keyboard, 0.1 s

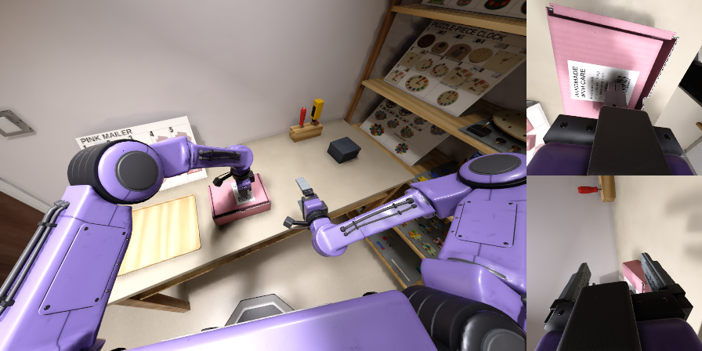R 138 525 362, -16 30 94, 18 95 -27, 94. L -81 605 411, -1 100 1, 32 1 -95, 0. Base. Camera 693, 0 77 64, 100 0 0

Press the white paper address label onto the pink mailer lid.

L> a2 r13 s1 l1 z5
